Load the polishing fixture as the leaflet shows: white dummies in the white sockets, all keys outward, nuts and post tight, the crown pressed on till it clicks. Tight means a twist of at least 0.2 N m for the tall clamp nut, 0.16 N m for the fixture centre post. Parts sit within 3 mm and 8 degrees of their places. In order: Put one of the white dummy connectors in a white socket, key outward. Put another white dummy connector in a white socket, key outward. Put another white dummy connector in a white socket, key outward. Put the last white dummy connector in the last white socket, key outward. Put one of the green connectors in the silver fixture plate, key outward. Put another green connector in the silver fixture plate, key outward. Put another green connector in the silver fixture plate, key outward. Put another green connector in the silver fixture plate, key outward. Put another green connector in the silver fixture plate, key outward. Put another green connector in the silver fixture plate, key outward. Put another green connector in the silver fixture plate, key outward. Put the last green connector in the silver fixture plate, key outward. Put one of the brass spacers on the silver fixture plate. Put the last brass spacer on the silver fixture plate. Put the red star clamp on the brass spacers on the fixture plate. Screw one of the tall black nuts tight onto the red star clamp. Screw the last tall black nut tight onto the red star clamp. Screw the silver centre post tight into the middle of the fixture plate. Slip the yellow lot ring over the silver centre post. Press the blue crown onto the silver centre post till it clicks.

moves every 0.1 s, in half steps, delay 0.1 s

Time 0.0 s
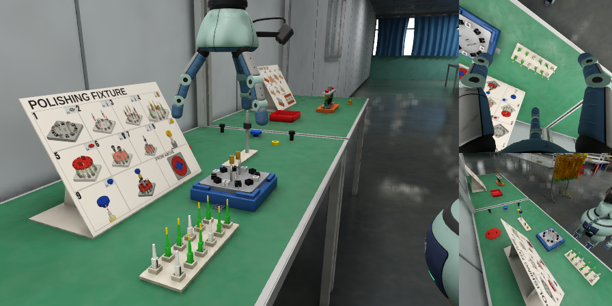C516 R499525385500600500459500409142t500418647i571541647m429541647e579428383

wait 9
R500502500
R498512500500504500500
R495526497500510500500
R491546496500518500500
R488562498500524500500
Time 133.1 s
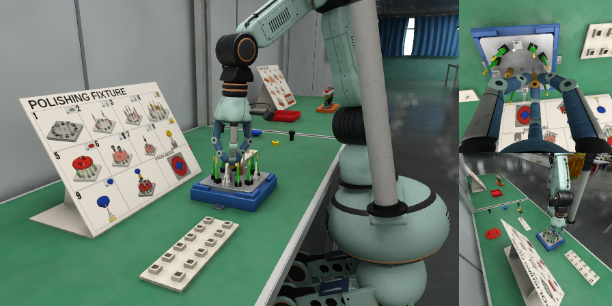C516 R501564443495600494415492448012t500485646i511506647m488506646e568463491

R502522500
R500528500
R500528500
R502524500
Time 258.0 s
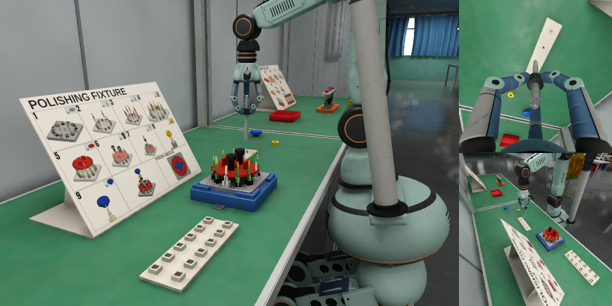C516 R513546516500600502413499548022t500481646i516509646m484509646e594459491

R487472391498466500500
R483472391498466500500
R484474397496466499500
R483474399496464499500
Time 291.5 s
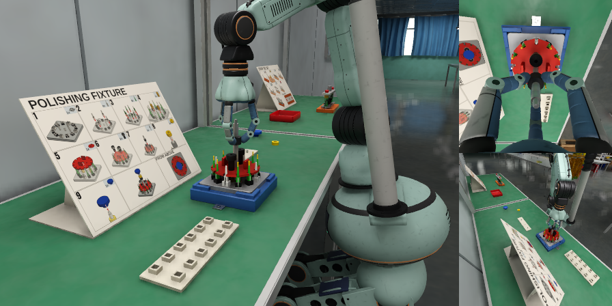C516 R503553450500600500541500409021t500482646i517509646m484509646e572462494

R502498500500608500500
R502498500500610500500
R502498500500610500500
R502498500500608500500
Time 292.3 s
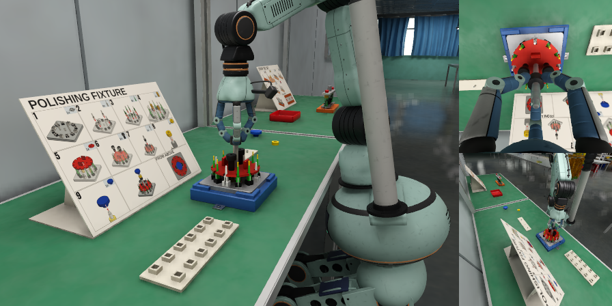C516 R504553449500600500406500465021t500482646i517510646m484509646e573462494

R500496498500608500500
R500496500500608500500
R500496500502606500500
R500496500502598500500
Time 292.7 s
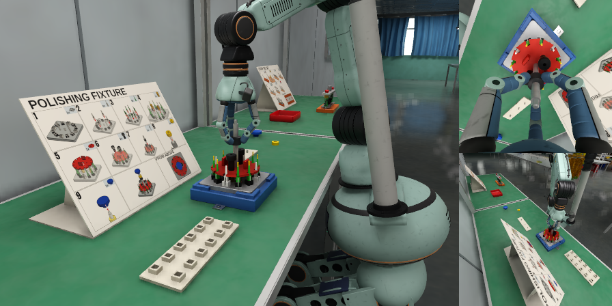C516 R504553449500600500411500545021t500482646i517509646m484509646e572462494

R498496500500584502500
R498496500500570502500t500520490m524484484
R500496500500558500500
R500498500500546500500
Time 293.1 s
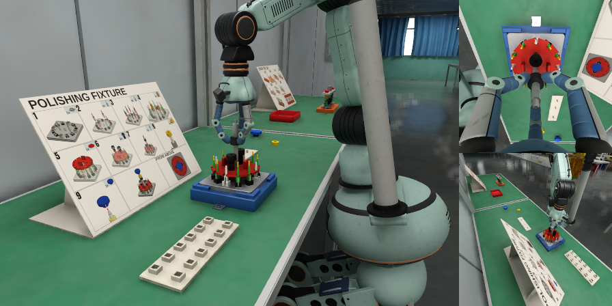C516 R504553449500600501451500587021t500482646i516510646m484509646e573462494

R500498500500542500500
R500496500500540500500
R500496500500538500500
R500496500500538500500
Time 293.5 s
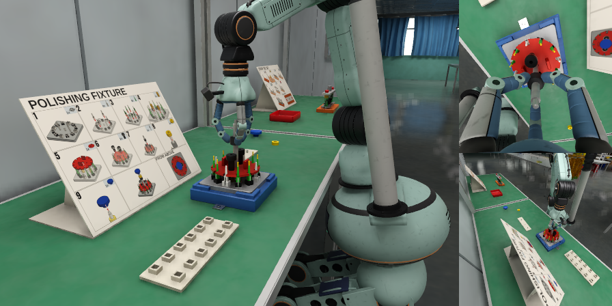C516 R503553449501600500482500598021t500482646i516510646m484509646e573462494

R500498500500540500500
R500498500502540500500
R500496500502538500500
R500496500500538500500
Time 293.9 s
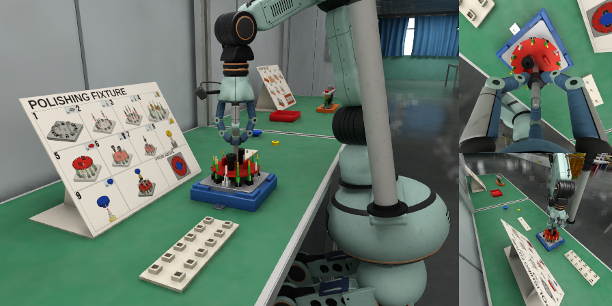C516 R504553449501600501511499599021t500482646i517508646m485510646e572462494

R498496500500540502500
R498496500500542502500i473488483m521482483
R498496502500540500500
R498496502500540500500i472490484m520480484
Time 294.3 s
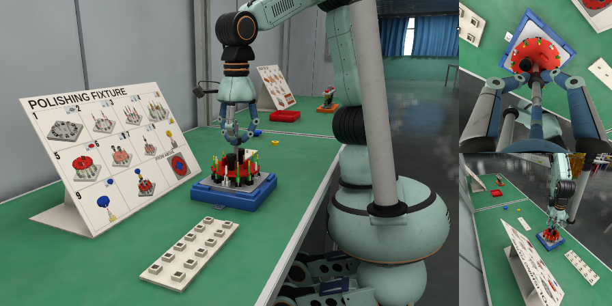C516 R504553449500600500540500592021t500482646i519507646m487511646e573462494

R498496502500540500500
R498496502500540500500i471491483m519480484
R498498502502538500500
R500498500502524500500i471494483m519476483
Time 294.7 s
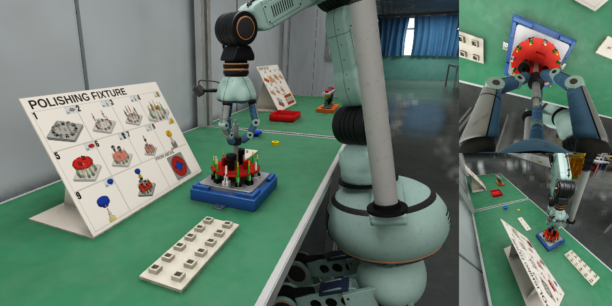C516 R503553449500600500565500576022t500482646i519505646m487513646e573462494

R500496500500510500500i471496484m518475483
hold
Ri469497483m517473482
hold
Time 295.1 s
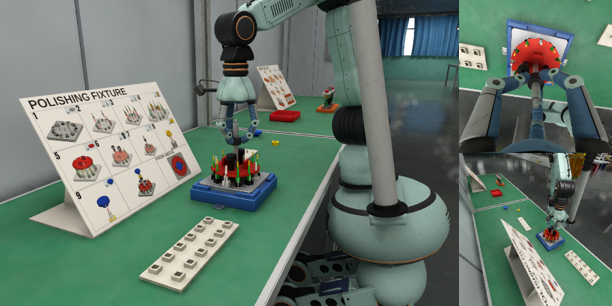C516 R503553449500600500570500572021t500482646i519504646m487513646e573462494

Rt501520489i469499483m517472482
hold
hold
Rt501520490i468500483
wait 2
R502496500t500510496i482499493m512489493
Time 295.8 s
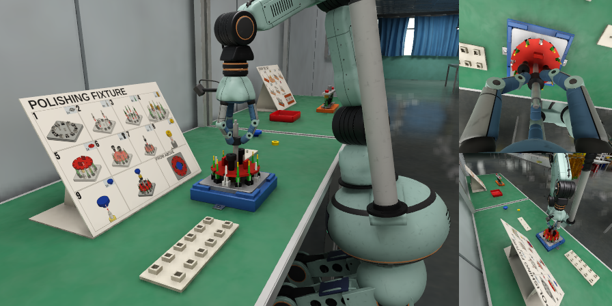C516 R503553449501600500569499572021t500482646i518506646m484510646e573462494

R502494500500496500500t500499500i500499500m501500500
R500496500500456500500t500498500i503498500m498501500
R500494500500422500500t500497499i504500499m497502499
R500482500500442500500t500495499i505502499m496503499
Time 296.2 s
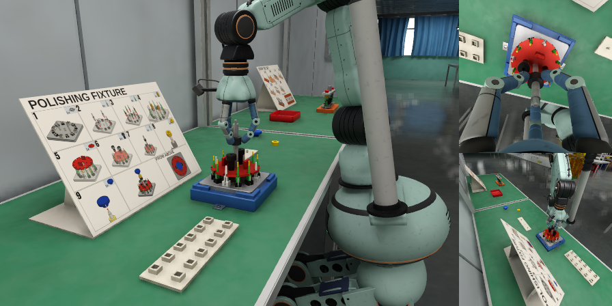C516 R503552449500600500544499590027t500479647i520507646m482511646e573462494

R500464500500478500500t500495500i504505500m495503500
R500442500i502504501m496502501
R500424500t500495501i502505501m495502501
R504418509
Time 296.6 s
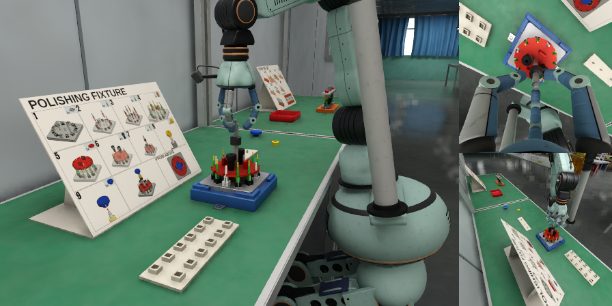C516 R503540449500600500535500594037t500474647i524512646m477514647e575462495

R509428524t500497500m498501500
R520470555
R529516581
R535538593
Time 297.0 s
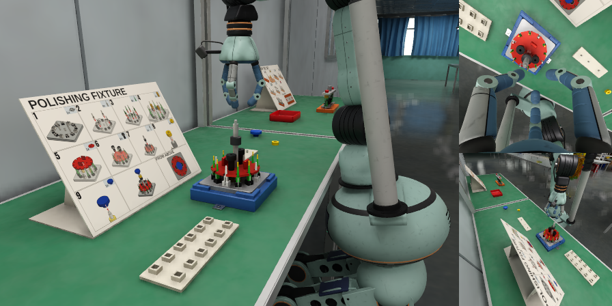C516 R507533460500600500536500593042t500471647i525514647m475514647e584461500

R532540594502502500500
R532540598
R533540598
R532540598
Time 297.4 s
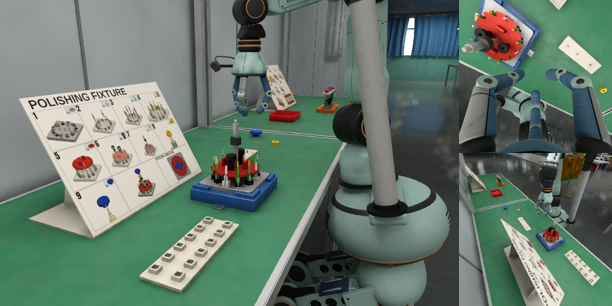C516 R515542482500600500536500593042t500471647i525514647m475514647e598460500

R528540595
R530540596
R534540596502502498500
R532542596
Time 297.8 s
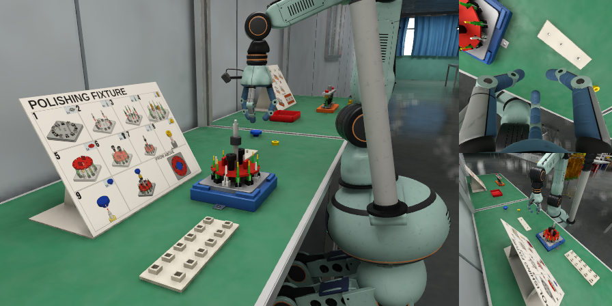C516 R522551503500600500537500593042t500471647i525514647m475514647e603460492

R530546596
R532546596502500500500
R534544594
R536544597
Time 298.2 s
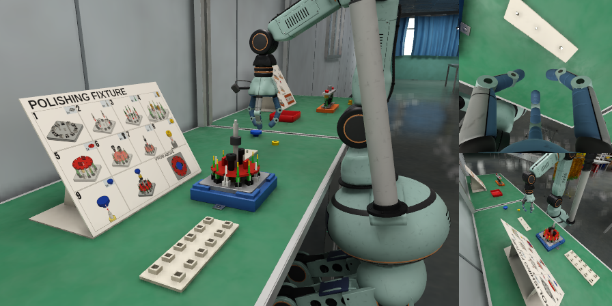C516 R529561523500600499537501593042t500471647i525514647m475514647e596459484

R534542594
R534540596
R532538596
R533536598502502498500
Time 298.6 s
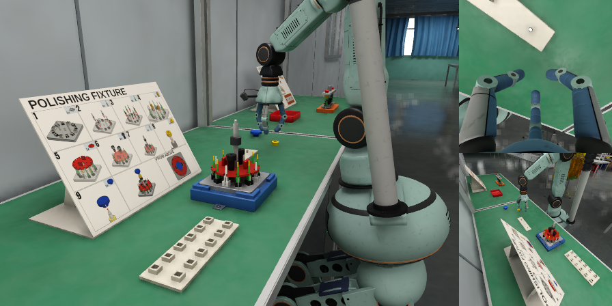C516 R536569544500600499537501593042t500471647i525514647m475514647e583460488

R535534599
R538532595
R537530583
R524534554
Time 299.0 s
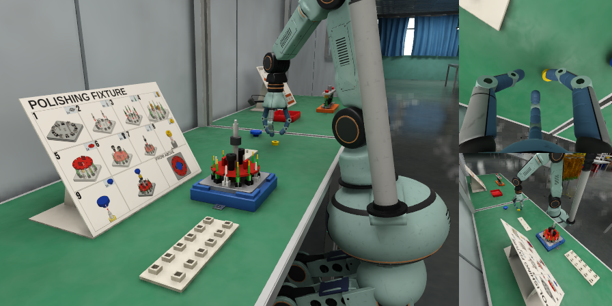C516 R544576564500600499538501592042t500471647i525514647m475514647e574463500

R507534526
R500522508
hold
R500502500502500500500
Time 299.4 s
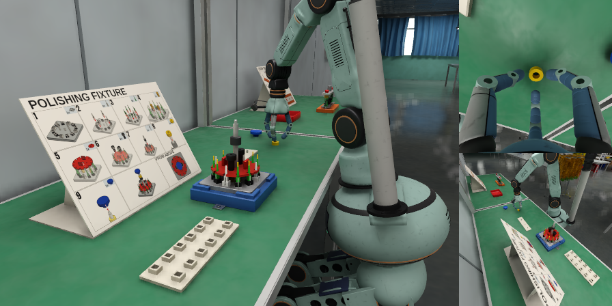C516 R546581567501600500538500592042t500471647i525514647m475514647e571464505

hold
R498500500
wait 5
R500502500
R500504500
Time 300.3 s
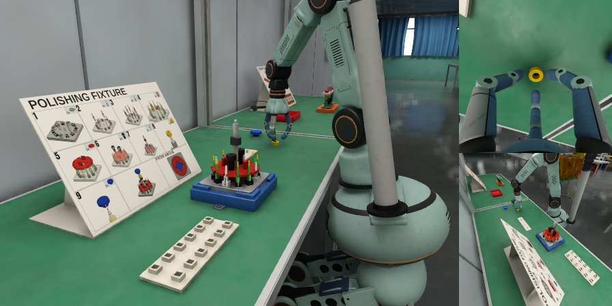C516 R545581567500600501538499592042t500471647i525514647m475514647e572464505

hold
hold
hold
R498508500
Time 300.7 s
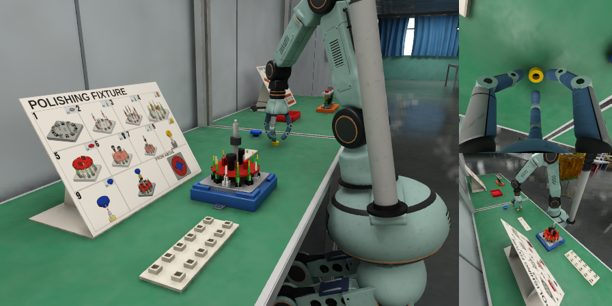C516 R545582567500600500538499592042t500471647i525514647m475514647e571464505

R496516497
R496520497
R498518500
R500512500
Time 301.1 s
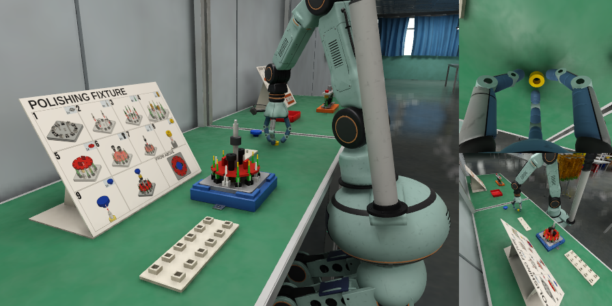C516 R545585567500600500538499592042t500471647i525514647m475514647e570465507

R500506500
R500504500
hold
Rt500505500i496498500m504497500
hold
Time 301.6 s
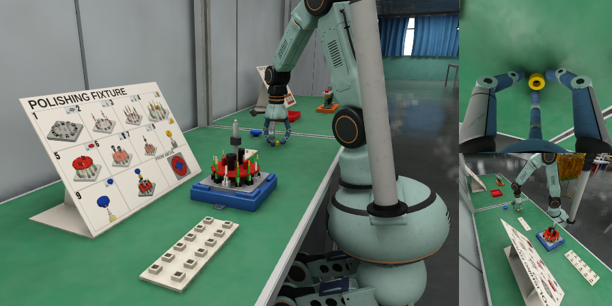C516 R545586567500600501538499592042t500471647i525514647m475514647e570465508

Rt500505500i496497500m504498500
Rt500505500i496497500m505498500
Rt500505500i496497500m504498500
Rt500505500i496498500m504498500
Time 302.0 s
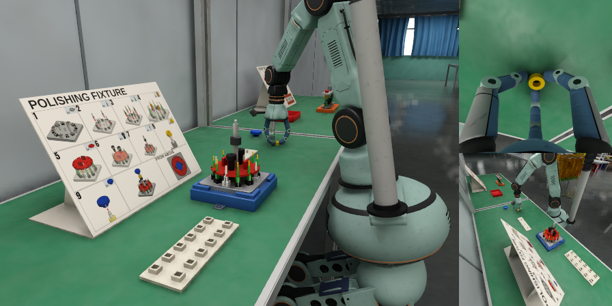C516 R545586567500600500538499592030t500477647i520511647m480512647e570465508

Rt500505500i495498500m504497500
Rt500505500i495498500m504497500
R500494500t500501499i498499499m502499499
R500480498t500504498i494497497m506497497
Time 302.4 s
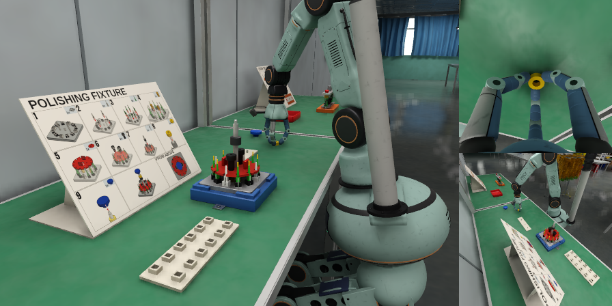C516 R545586567500600500538499592024t500482647i518510648m482510648e570465507

R495466483
R484454456t500504498
R477452432
R474456417500502500500
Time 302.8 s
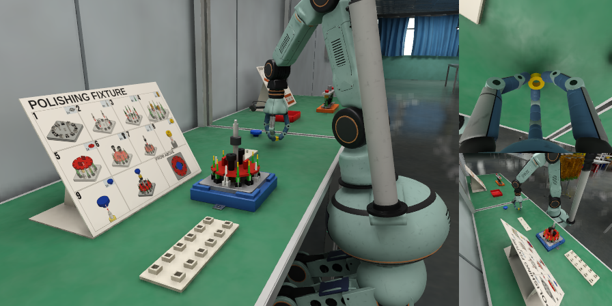C516 R543578561500600501538499592023t500482646i517510647m483510647e575462497

R469460410
R467462410
R465464409
R465462409
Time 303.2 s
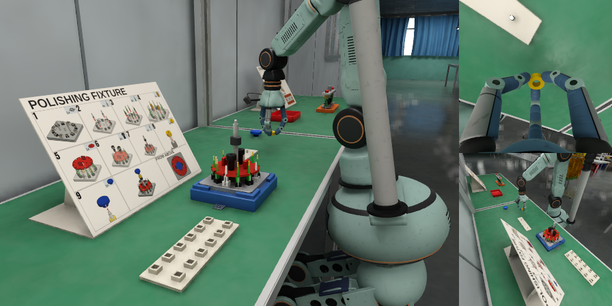C516 R536569541501600502539498592023t500482646i517510647m483510647e587460485

R467462410
R467462410498502502500
R465462407
R465462407
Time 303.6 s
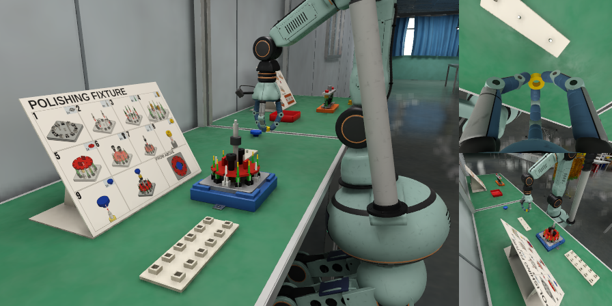C516 R529561521500600502540498592023t500482646i517510647m483510647e599459485

R465460407496502499500
R465460407
R465460407
R467462408
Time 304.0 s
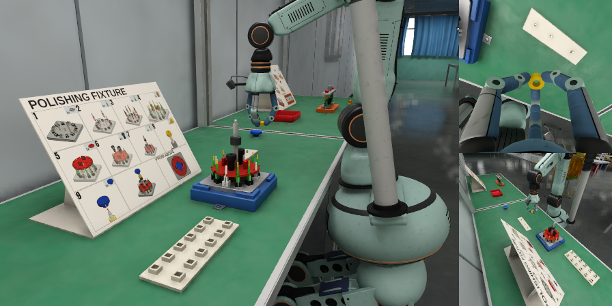C516 R521552501501600502541498591023t500482646i517510647m483510647e603460494

R468462406
R469462408
R467464408498502500500
R465464407
